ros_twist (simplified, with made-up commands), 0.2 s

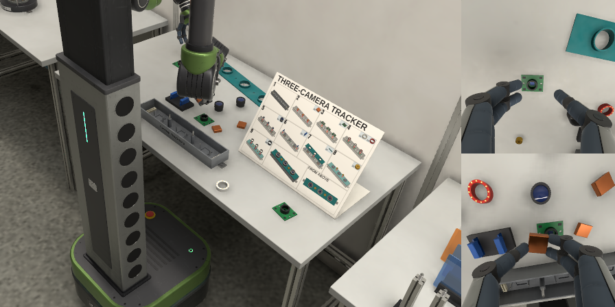R 296 1 76, 1 -2 -100, -10 -99 2, 26, tips 0 -22 145, 12 23 146, -12 18 146. L 512 311 104, 0 0 -100, -7 -100 0, 50, tips 0 34 146, 12 -33 147, -12 -33 147. Base. Camera -806 -1136 1123, 58 51 -63, 70 -71 8

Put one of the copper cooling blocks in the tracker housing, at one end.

right_twist: {linear: {x: -0.257, y: 0.144, z: -0.008}, angular: {x: 0.01, y: 0.00, z: 0.60}}
right_gripper: {position: 0.011}
right_thumb: {thumb_x: 0.000, thumb_y: 0.000, thumb_z: 0.000}
right_index: {index_x: 0.000, index_y: 0.000, index_z: 0.000}
right_middle: {middle_x: 0.000, middle_y: 0.000, middle_z: 0.000}
left_twist: {linear: {x: 0.000, y: 0.000, z: 0.000}, angular: {x: 0.00, y: 0.00, z: 0.00}}
left_gripper: {position: 0.051}
left_thumb: {thumb_x: 0.000, thumb_y: 0.000, thumb_z: 0.000}
left_index: {index_x: 0.000, index_y: 0.000, index_z: 0.000}
left_middle: {middle_x: 0.000, middle_y: 0.000, middle_z: 0.000}
cmd_vel: {linear: {x: 0.000, y: 0.000}, angular: {z: 0.00}}
